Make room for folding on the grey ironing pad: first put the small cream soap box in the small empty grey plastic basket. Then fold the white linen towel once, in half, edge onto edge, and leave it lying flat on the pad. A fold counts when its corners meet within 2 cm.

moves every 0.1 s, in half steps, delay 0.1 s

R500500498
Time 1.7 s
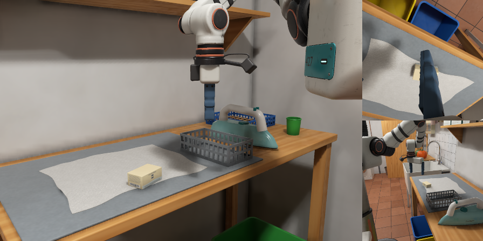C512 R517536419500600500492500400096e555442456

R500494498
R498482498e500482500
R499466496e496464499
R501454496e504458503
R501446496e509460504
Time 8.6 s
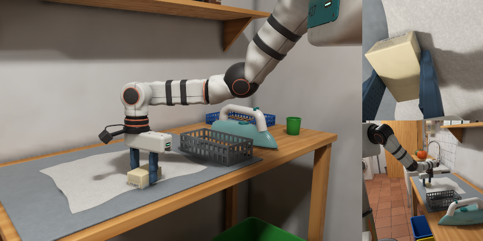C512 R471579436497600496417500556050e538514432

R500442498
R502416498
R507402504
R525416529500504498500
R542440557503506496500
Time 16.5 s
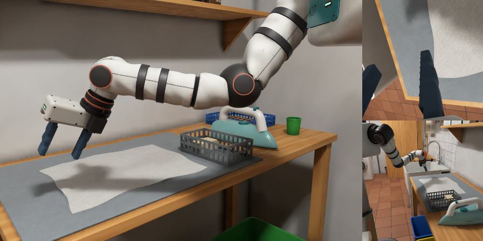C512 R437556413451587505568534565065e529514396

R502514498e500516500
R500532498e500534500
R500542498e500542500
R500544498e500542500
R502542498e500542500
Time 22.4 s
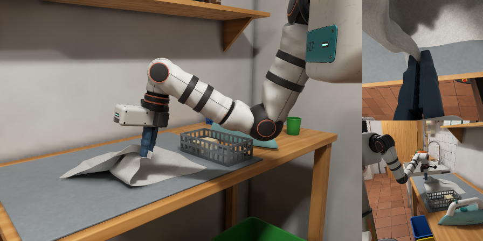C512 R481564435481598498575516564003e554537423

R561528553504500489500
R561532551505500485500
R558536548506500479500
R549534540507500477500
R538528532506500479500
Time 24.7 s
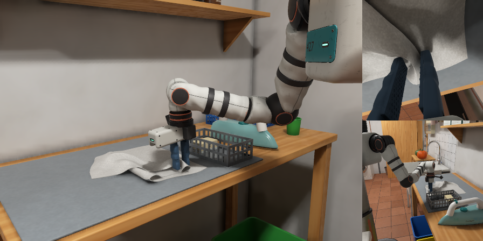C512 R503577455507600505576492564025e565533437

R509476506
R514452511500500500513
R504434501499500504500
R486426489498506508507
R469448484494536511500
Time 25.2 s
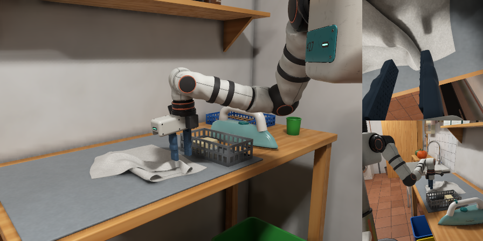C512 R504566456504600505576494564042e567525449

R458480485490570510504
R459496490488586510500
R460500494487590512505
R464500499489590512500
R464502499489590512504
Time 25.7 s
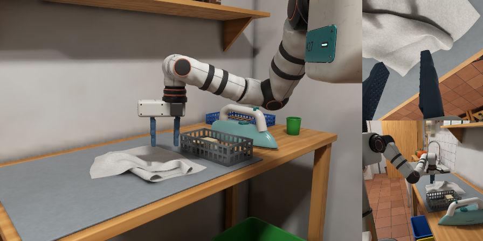C512 R494562453495600497600505508053e562525449

R462502496489590512500
R462500496490590510505
R463500501490590510500
R463502501487588512500
R464504499484588509500
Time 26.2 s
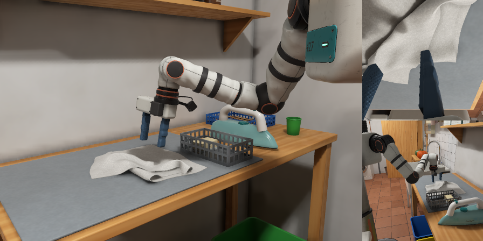C512 R483562454480598497562510422062e557528444

R464502497478588506500
R464502497476586505500
R464502499475586505500
R464502499473586505500
R464504499473586505500
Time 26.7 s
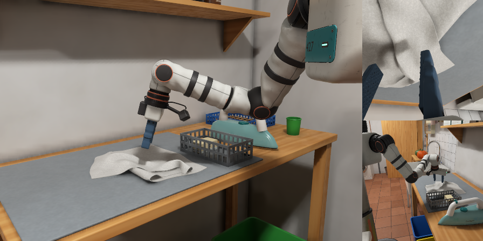C512 R472563454472596495482490402062e550530439

R464504499471586504500
R464502497469586502500
R464502497469584502500
R464502497469584502500
R464504499465584501500
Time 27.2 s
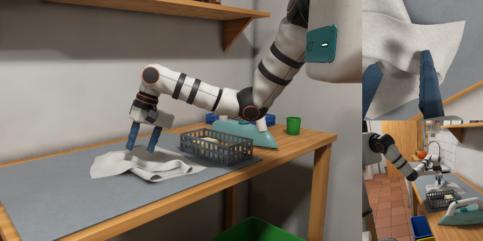C512 R463565454465594494422468446062e544529435

R464504499464582499500
R464504497464582497500
R464504497464582497500
R464504497464582499500
R465504499464582499500
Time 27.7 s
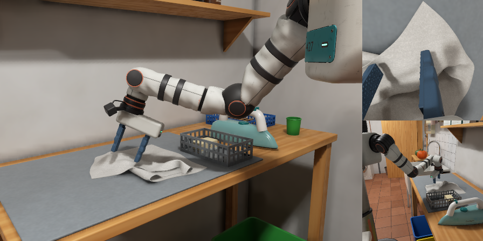C512 R451566453461592492414467539062e533526430

R467502500464580499500
R467502500466576497500
R472502498472566498500
R478502498478554500500
R486500499484540501500
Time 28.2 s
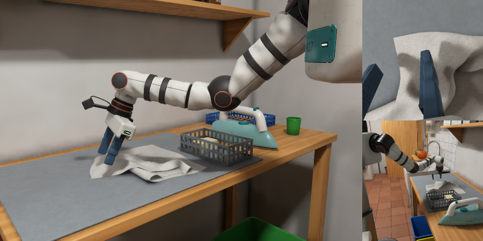C512 R443568453458591492459489590062e527521428

R490500500488526500500
R494498499494514501500
hold
hold
hold
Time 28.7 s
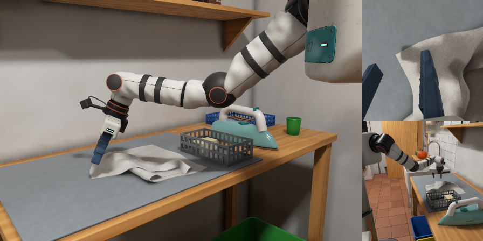C512 R440568454457590493481498598062e524520427

hold
R504498499
hold
R504498499
hold
hold
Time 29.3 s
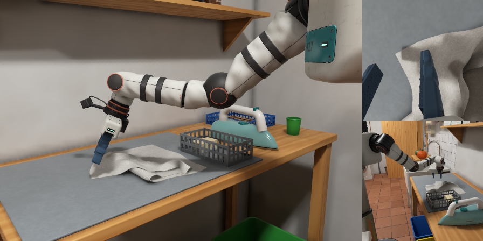C512 R440568454457590493480498598062e525520427

hold
R503518496
R500536498
R498542498
R500540498
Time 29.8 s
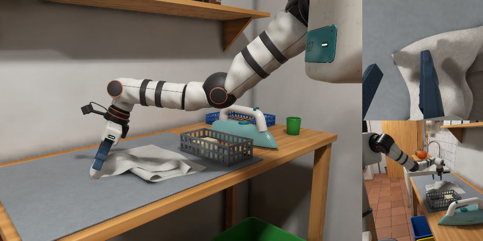C512 R440574454457590493480498598062e524520426

R502530500
R502520498
R502510498
hold
hold
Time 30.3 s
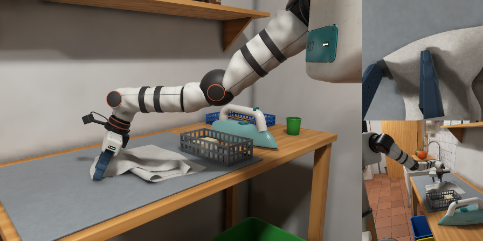C512 R440580454456590493480498598062e522518426

R500506498500498498489
R500506498500498500479
R500506498502500500500
R500506498502500500469
hold
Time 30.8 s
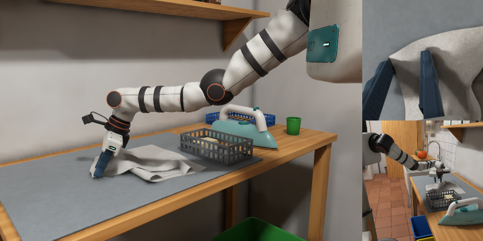C512 R440580454456590493480497598031e523518426

R500506498502500498490
hold
R500506498502500500489
hold
R500506498502500500490
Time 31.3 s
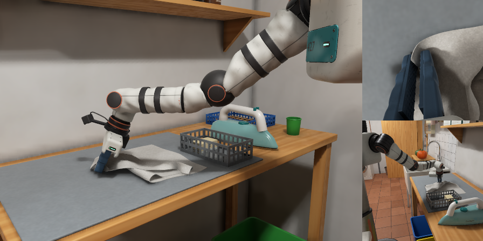C512 R440580454456590495480496598010e523519425

hold
hold
hold
hold
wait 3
R508486510500504500500
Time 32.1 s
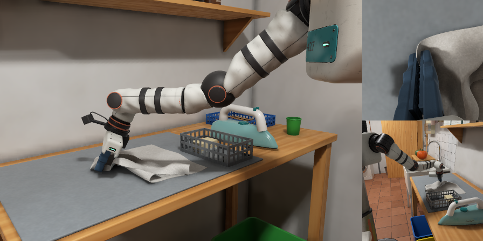C512 R440580454456589495479495598003e523519425

R514466521498508502500
R521448537497510505500
R529440547496512507500
R534446556496516507500
R534460564496520509500
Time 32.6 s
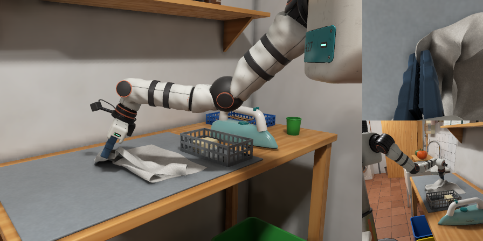C512 R444570462453588497487496599003e530523432

R537474571496520509500
R538486573496520509500
R538500573496520511500
R539512571496520511500
R539520571496520509500
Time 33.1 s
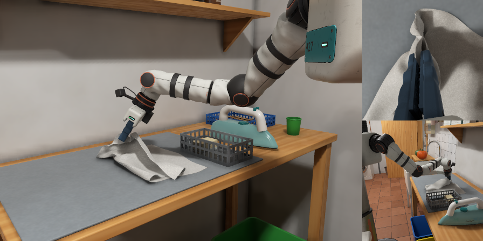C512 R454564482445583503507501600003e543522445

R539526569496522509500
R538530567498520510500
R534532564498518510500
R530530553498516508500
R523526539499512506500
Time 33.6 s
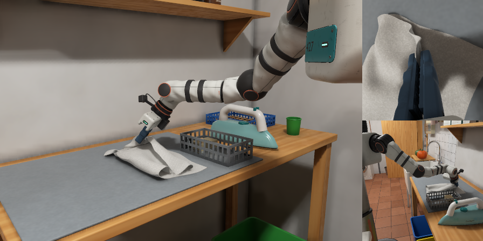C512 R464573503438578511526507596003e550518452

R517518526499508504500
R511510516500506502500
hold
R502500498
hold
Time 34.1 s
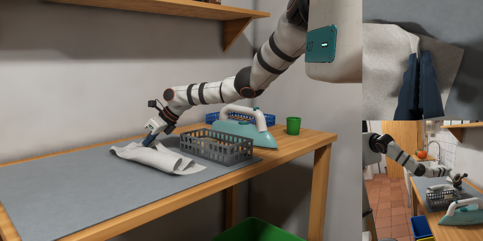C512 R468577509437576514532508594003e548517452

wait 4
R499498496
hold
hold
hold
R502498498500500500517
hold
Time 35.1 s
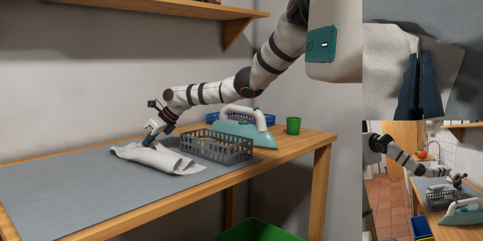C512 R467577509437576514532508594003e548517452

hold
R501498496
hold
R512494511
R525488527
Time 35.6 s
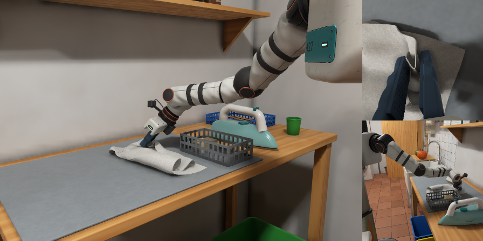C512 R467577509437576514532509594020e547517452

R532480535
R532470535
R525458526
R517450516
R509456506
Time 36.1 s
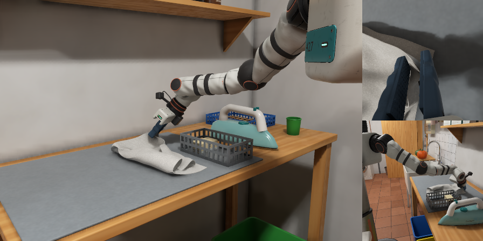C512 R474569518437576514532509594020e551512457

R504466499
R502478498
hold
hold
hold
hold
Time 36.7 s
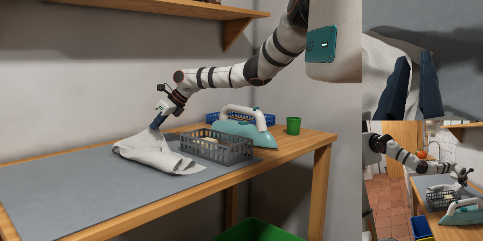C512 R475563519437576514532509594020e556509460

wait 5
R501504496500500500493
R499510496500500500480
R496510497
R498508498
R499504496
hold
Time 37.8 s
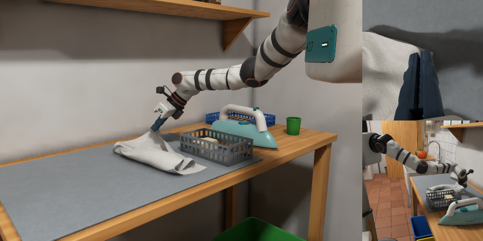C512 R474566519437576514532509594002e553510459

hold
hold
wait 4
R496476489500496498500
R487452481500490498500
R483440474503486496500
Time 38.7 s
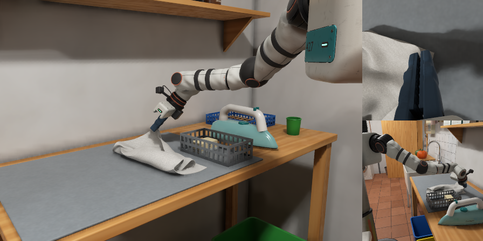C512 R473563518437577513530508595002e554509460

R478436469503484496500
R473436464503484496500
R467442459501482496500
R465450452501482494500
R462458445503484495500
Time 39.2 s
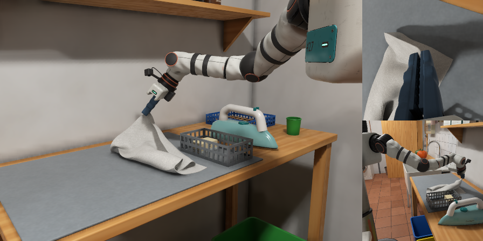C512 R467548510439579506516505598002e552507461

R459466441503484496500
R457474438501484496500
R457480438501484496500
R456486436503484496500
R458494434503484496500
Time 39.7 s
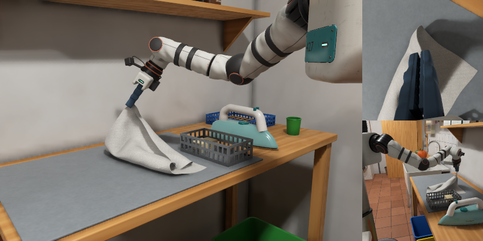C512 R455539495442581498501503600002e541509455

R458500434503486496500
R458504436503488496500
R460506437503486496500
R463508440501486496500
R468506445501490496500
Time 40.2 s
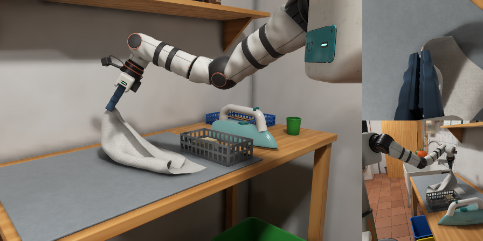C512 R443540477446584493487501599002e528510444

R476504458502492498500
R484502470502494500500
R493500484
hold
hold
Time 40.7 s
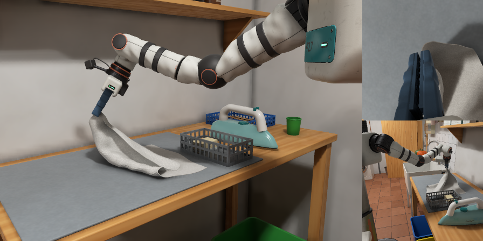C512 R436542467448585490481500598002e522509437

hold
R503498496
hold
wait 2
R515496517500504500500
R527494540502508500500
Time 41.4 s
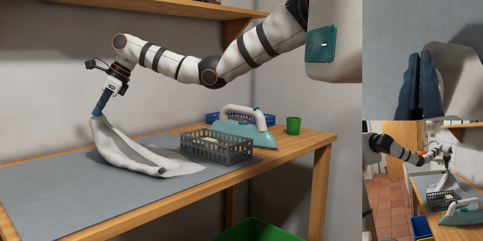C512 R437541468448585490481500598002e523509438

R535492552502510502500
R536492554502512502500
R538494555502512502500
R538496555504514503500
R536500554504514503500
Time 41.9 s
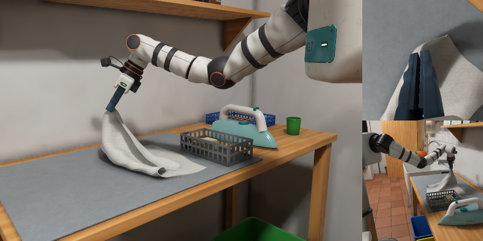C512 R445540482446584496491499600002e529510446

R538504553502514502500
R538508553502514502500
R538514553504516503500
R539520551504516503500
R539522549503516505500
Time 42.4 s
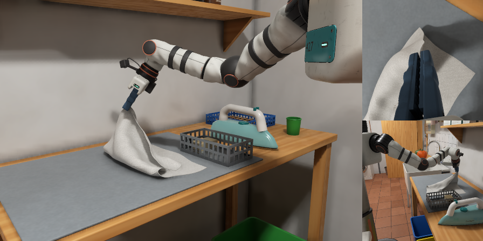C512 R456543499444583507507496600002e542510455

R538528546503518505500
R536534542504516503500
R533542537504516503500
R532546533504516503500
R529550528504514503500
